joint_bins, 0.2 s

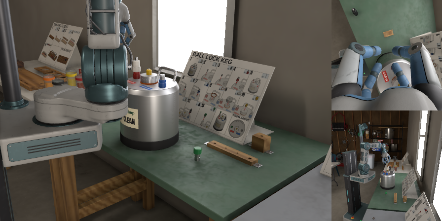R joints 50 -121 1 102 4 57 112, 316 264 337, 15 33 -93, 72 -68 -12, 42, tips 0 -31 158, 31 0 158, 0 31 157, -31 0 157. Torso joints 592. Base. Camera -64 -1020 554, 39 86 -34, 91 -41 1

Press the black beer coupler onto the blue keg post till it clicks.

107 130 135 134 127 113 134 67 128 128 128 128 128 128 128 128 128 128 128 128 128 128 128 128
